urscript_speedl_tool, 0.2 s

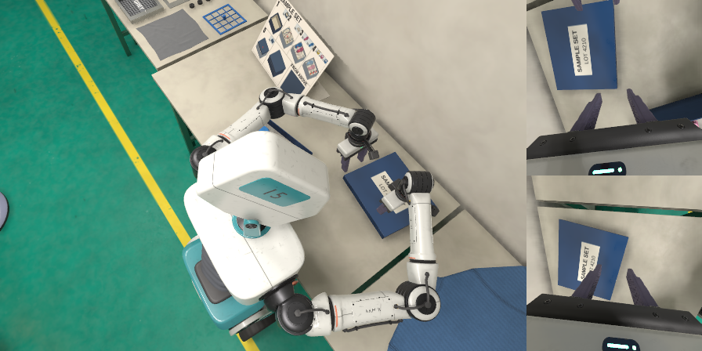R 442 1052 398, 7 99 12, -85 12 -52, 60. L 337 1052 560, 15 99 0, -85 13 -52, 60. Base. Camera 1214, 1 90 43, 100 -1 0

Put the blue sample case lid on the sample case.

speedl(in_tool([0.004, -0.001, 0.002, 0.00, 0.00, -0.04]), a=5) # right
rq_move(136) # right
speedl(in_tool([-0.004, -0.003, 0.002, -0.02, 0.00, -0.04]), a=5) # left
rq_move(136) # left
set_base([0.000, 0.000, 0.00])
